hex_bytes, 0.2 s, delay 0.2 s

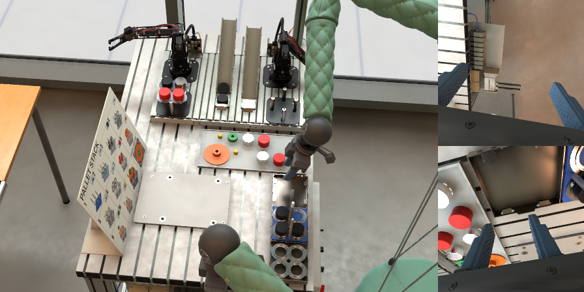R 212 1536 1142, -32 95 3, -10 0 -100, 47. L -2 1324 636, 0 100 0, -20 0 -98, 110. Base. Camera 1601, 0 78 63, 100 0 0

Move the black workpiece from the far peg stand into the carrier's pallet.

61A68C84C800800800934800800800800800800000800800800
